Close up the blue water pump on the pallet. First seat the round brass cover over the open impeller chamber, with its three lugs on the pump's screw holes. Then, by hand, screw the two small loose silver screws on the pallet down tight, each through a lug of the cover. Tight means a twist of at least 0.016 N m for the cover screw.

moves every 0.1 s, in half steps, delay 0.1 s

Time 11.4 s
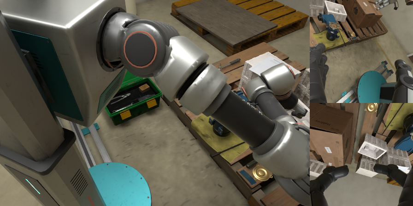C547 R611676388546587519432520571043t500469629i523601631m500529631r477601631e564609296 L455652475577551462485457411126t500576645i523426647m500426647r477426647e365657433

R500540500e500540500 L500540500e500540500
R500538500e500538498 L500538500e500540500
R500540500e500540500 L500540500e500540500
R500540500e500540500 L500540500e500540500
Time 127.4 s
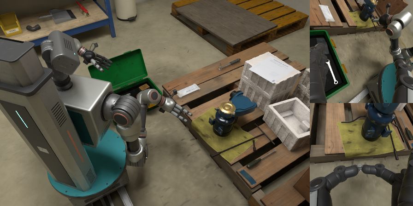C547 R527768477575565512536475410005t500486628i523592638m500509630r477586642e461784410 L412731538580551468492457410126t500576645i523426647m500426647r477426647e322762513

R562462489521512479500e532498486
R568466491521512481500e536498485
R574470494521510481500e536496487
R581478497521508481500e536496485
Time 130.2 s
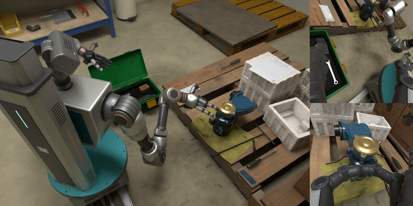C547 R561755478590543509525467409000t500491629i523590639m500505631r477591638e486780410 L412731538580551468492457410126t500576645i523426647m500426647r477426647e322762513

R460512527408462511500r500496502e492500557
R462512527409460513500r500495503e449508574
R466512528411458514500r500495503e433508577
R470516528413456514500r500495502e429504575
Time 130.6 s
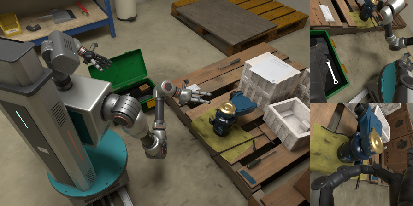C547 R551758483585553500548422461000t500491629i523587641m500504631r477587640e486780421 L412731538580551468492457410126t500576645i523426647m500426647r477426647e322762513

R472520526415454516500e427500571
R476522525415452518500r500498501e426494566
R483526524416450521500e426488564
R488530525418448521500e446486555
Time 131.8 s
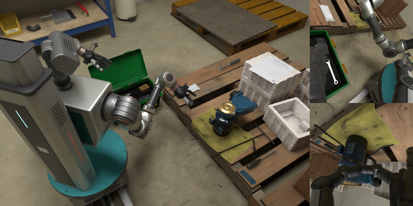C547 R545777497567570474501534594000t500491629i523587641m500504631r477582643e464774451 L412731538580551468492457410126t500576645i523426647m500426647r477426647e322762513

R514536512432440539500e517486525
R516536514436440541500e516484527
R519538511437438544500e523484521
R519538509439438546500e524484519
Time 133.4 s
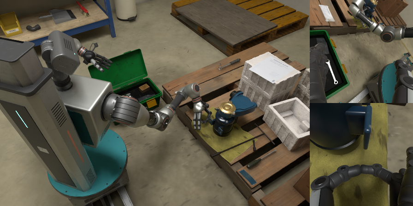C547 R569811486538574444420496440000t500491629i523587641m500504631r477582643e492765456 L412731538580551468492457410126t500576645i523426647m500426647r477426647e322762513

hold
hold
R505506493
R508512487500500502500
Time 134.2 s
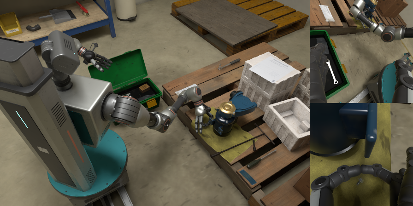C547 R571815483537574444420496440000t500491629i523587641m500504631r477582643e493766454 L412731538580551468492457410126t500576645i523426647m500426647r477426647e322762513

R495508505
R495504509
R492502511
R488500512
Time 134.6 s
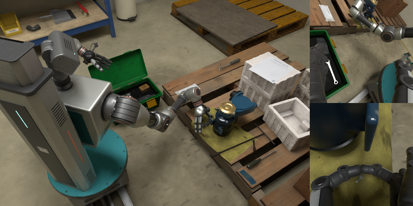C547 R570817485538574444420496440000t500491629i523587641m500504631r477582643e492766455 L412731538580551468492457410126t500576645i523426647m500426647r477426647e322762513

R486498516
R487498518
R485500518
R483500518
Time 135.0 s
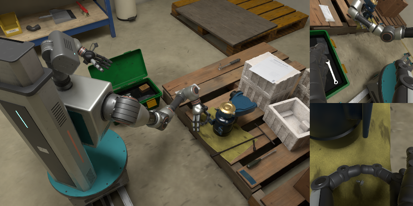C547 R566817489538574445420496440000t500491629i523587641m500504631r477582643e491765458 L412731538580551468492457410126t500576645i523426647m500426647r477426647e322762513

R485500518
R487500518
R488500514
R490500513
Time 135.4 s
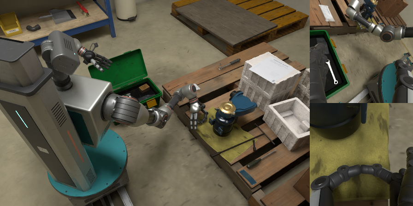C547 R564817492538574445420496440000t500491629i523587641m500504631r477582643e490764460 L412731538580551468492457410126t500576645i523426647m500426647r477426647e322762513

R492500511
R493500509
hold
hold
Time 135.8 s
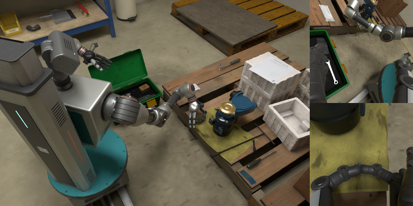C547 R562817494538574445420496440000t500491629i523587641m500504631r477582643e489763461 L412731538580551468492457410126t500576645i523426647m500426647r477426647e322762513

hold
hold
hold
R500492502
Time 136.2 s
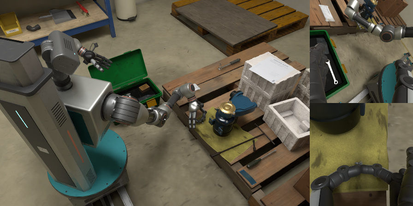C547 R562817494538574445420496440000t500491629i523587641m500504631r477582643e489763461 L412731538580551468492457410126t500576645i523426647m500426647r477426647e322762513

R500482500
R505482491
R511488479
R514496474
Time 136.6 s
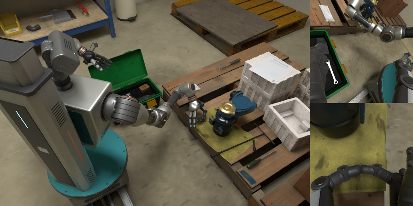C547 R563814493538574445420496440000t500491629i523587641m500504631r477582643e489764460 L412731538580551468492457410126t500576645i523426647m500426647r477426647e322762513

R516506474
R513514480
R506516489
R498512502
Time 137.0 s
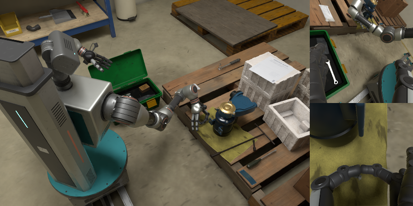C547 R565815488538574445420496440000t500491629i523587641m500504631r477582643e490766457 L412731538580551468492457410126t500576645i523426647m500426647r477426647e322762513

R494506511
R492502517
R491500521
R491500521
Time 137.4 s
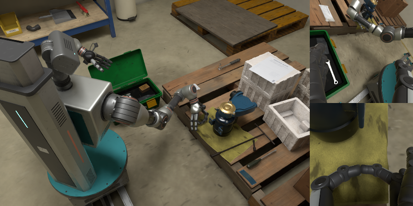C547 R564817491538574444420496440000t500491629i523587641m500504631r477582643e490765458 L412731538580551468492457410126t500576645i523426647m500426647r477426647e322762513

R491500521
R491500521
R493500521
R493500521
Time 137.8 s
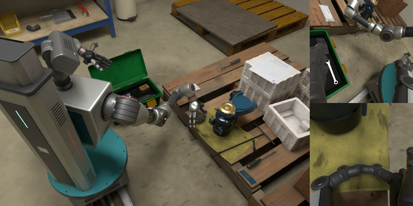C547 R562817495538574444420496440000t500491629i523587641m500505631r477582643e490762462 L412731538580551468492457410126t500576645i523426647m500426647r477426647e322762513

R493500523
R493500521
R495496522
R496490516
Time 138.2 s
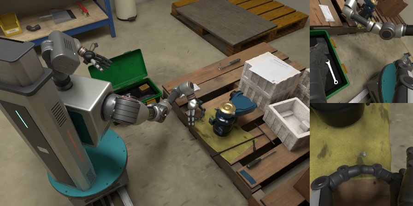C547 R561816501538574444420496440000t500491629i523587641m500505631r477582643e490758467 L412731538580551468492457410126t500576645i523426647m500426647r477426647e322762513

R497484510
R497488504
hold
R500500500
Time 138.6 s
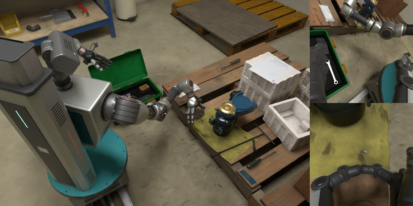C547 R560814502538574445420496440000t500491629i523587641m500504631r477582643e489758467 L412731538580551468492457410126t500576645i523426647m500426647r477426647e322762513

hold
R503500496502500500500
R511502467511510506500
R519504436519520511500
R523508435519522511500
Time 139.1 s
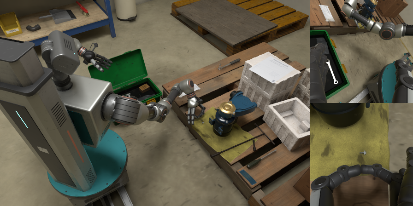C547 R561814499535577446418496442000t500491629i523587641m500504631r477582643e490760465 L412731538580551468492457410126t500576645i523426647m500426647r477426647e322762513

R521510454515518510500
R514510476509510505500
R505510491
R500510500
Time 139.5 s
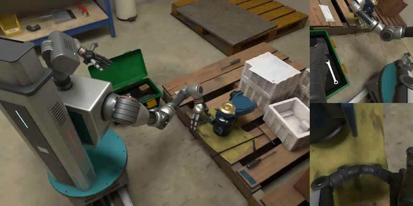C547 R565816489523585452412497453000t500491629i523587641m500504631r477582643e492764458 L412731538580551468492457410126t500576645i523426647m500426647r477426647e322762513

R498508502
R498504502
hold
hold
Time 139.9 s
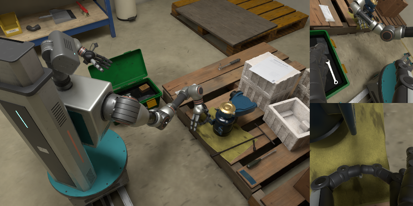C547 R565818489523585452412497453000t500491629i523587641m500504631r477582643e492764458 L412731538580551468492457410126t500576645i523426647m500426647r477426647e322762513

R497502504
R497506508
R495506509
R495504509
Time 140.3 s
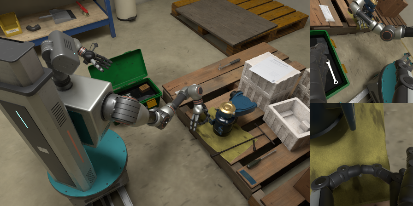C547 R564819490523585452412497453000t500491629i523587641m500504631r477582643e492764459 L412731538580551468492457410126t500576645i523426647m500426647r477426647e322762513

R497504508
R497504508
R495502507
R495500507
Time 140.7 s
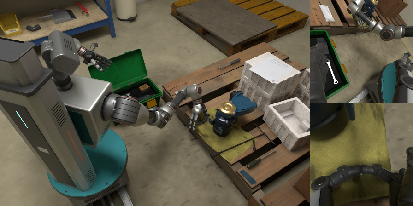C547 R563820492523585452412497453000t500492628i523587641m500503630r477582643e491763460 L412731538580551468492457410126t500576645i523426647m500426647r477426647e322762513

R497500508
R497500508
R495498507
R495496507
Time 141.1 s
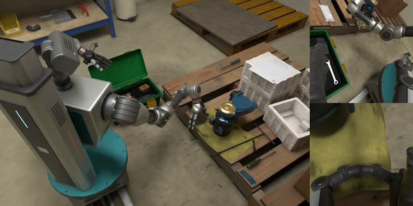C547 R562819494523585452412497453000t500491629i523587641m500504631r477582643e491762461 L412731538580551468492457410126t500576645i523426647m500426647r477426647e322762513

R497494508
R497496510
R495496509
R495496507
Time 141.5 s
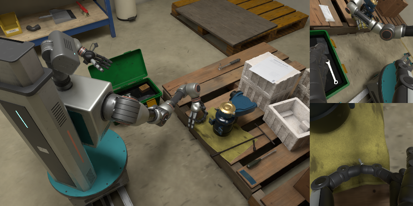C547 R561818495523585452412497453000t500491629i523587641m500504631r477582643e491761462 L412731538580551468492457410126t500576645i523426647m500426647r477426647e322762513

R495496507500502500500
R495496509
R495496509500502500500
R495496507500504500500
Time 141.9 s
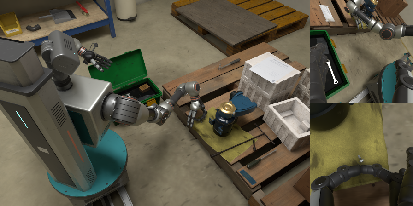C547 R560818497523585452411497454000t500491629i523587641m500504631r477582643e491761463 L412731538580551468492457410126t500576645i523426647m500426647r477426647e322762513

R497498508500504502500
R497498510500504500500
R497498510500506500500
R494498511500506500500
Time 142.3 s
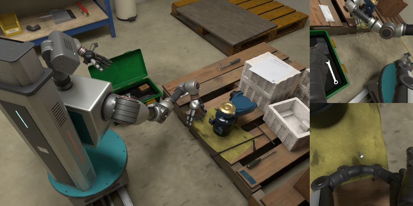C547 R559817499521585451410497456000t500491629i523587641m500504631r477582643e491759465 L412731538580551468492457410126t500576645i523426647m500426647r477426647e322762513

R494498513500508500500
R494500515500508500500
R494500515500508500500
R494500515500506500500
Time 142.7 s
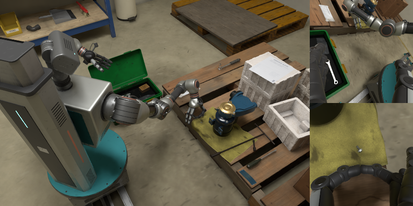C547 R558817502518585450408497462000t500491629i523587641m500504631r477582643e492755469 L412731538580551468492457410126t500576645i523426647m500426647r477426647e322762513

R494502515500506500500
R494502515500508500500
R494502513500508500500
R494500511500506500500
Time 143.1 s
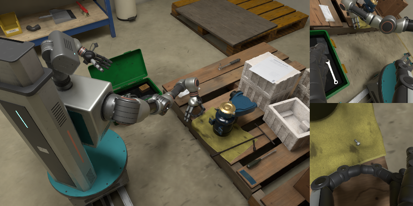C547 R557817505515585449406497467000t500491629i523587641m500504631r477582643e493751473 L412731538580551468492457410126t500576645i523426647m500426647r477426647e322762513

R496500512502506500500
R496500512502506500500
R497500510500504500500
R497500508500504500500
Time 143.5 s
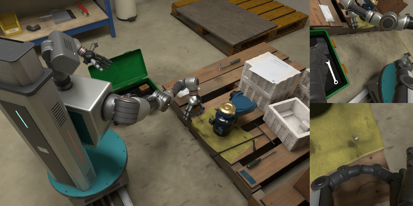C547 R555817507513585449404497471000t500491629i523587641m500504631r477582643e495746476 L412731538580551468492457410126t500576645i523426647m500426647r477426647e322762513

R500498500
R503492496
R503486496
R503482496
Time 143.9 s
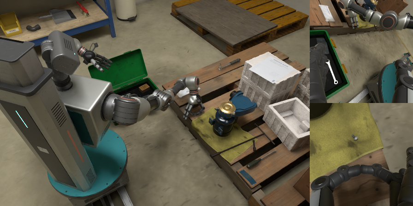C547 R556816507512585448404497473000t500491629i523587641m500504631r477582643e495745476 L412731538580551468492457410126t500576645i523426647m500426647r477426647e322762513

R501488496
hold
hold
R500488498521522491500e470532486
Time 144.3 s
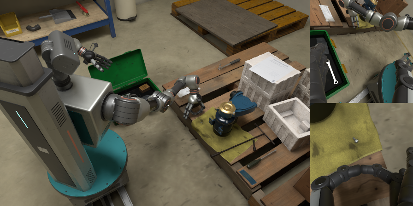C547 R556814507512585448404497473000t500491629i523587641m500504631r477582643e495747475 L412731538580551468492457410126t500576645i523426647m500426647r477426647e322762513

R501478492545544482500t500500499i500504497m500499498r500505497e444562468
R503478482551560479500t500494500i500509493m500507500r500513492e440562465
R503480482553570481500t500490501i500511492m500512500r500516489e445544476
R501484480552578487500t500491501i500512490m500511501r500513491
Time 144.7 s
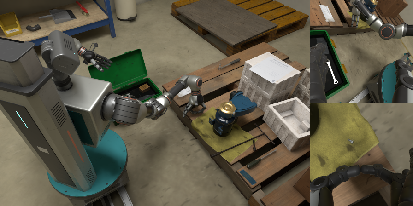C547 R556810506510596474401513509002t500489629i523592637m500508630r477591638e485757470 L412731538580551468492457410126t500576645i523426647m500426647r477426647e322762513

R499488480549582493500t500494500r500509493
R499494478540584500500i500505496
R499496478534588503500m500502500
R499500480523590505500
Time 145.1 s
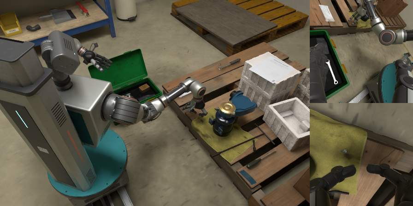C547 R556808502507600504428502569018t500481629i523603629m500517631r477602630e475761469 L412731538580551468492457410126t500576645i523426647m500426647r477426647e322762513

R499502480513592508500
R501502480507594509500
R503502480505596509500
R503504480505596509500
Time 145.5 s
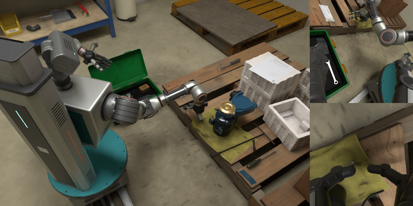C547 R556808497507599510500490600019t500481629i523603629m500518631r477602629e470758474 L412731538580551468492457410126t500576645i523426647m500426647r477426647e322762513

R505506477507594509500
R506508475505580507500
R506508475503560505500
R503506480501536504500
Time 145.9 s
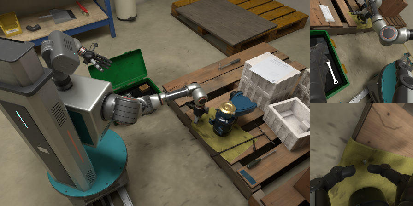C547 R557810492508599510553488584019t500481629i523603629m500518631r477602629e469755477 L412731538580551468492457410126t500576645i523426647m500426647r477426647e322762513

R501502490502514502500
hold
hold
R502502502498500500500t500501500m500499499
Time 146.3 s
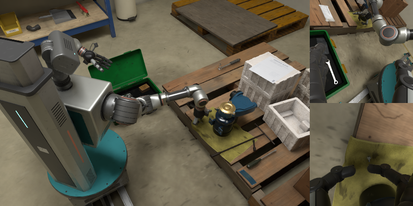C547 R557810490507599510562488577019t500481629i523603629m500518631r477602629e470755477 L412731538580551468492457410126t500576645i523426647m500426647r477426647e322762513

R510512512495506493500
R519524521491512489500m500499500
R519528521490512488500
R514528514493508489500
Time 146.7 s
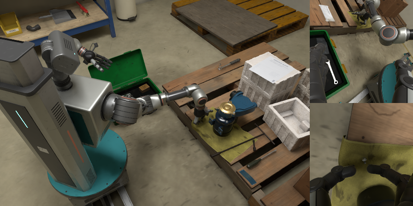C547 R560814493513599505566488574018t500482629i523603629m500517630r477602629e470755477 L412731538580551468492457410126t500576645i523426647m500426647r477426647e322762513

R509524507497504494500
R504520503
R500512500
hold
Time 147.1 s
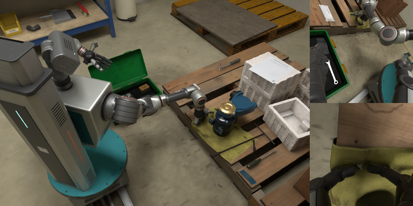C547 R562819494516599501568488573017t500482629i523603629m500517631r477602629e471756475 L412731538580551468492457410126t500576645i523426647m500426647r477426647e322762513

hold
hold
R500502500
R502506500
R502508500
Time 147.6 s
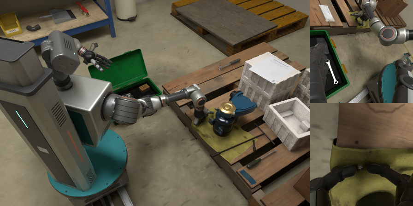C547 R562819494516599502568488573017t500482629i523603629m500517631r477602629e471756475 L412731538580551468492457410126t500576645i523426647m500426647r477426647e322762513

R500508500
Re497496504
R500502500
hold
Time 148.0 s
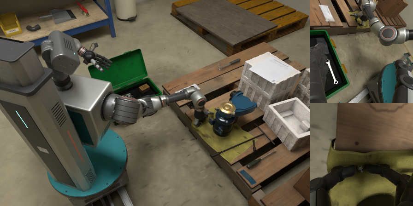C547 R562820494516599502568488573017t500482629i523603629m500517631r477602629e471756475 L412731538580551468492457410126t500576645i523426647m500426647r477426647e322762513

hold
hold
Rt500504500m500495500
hold
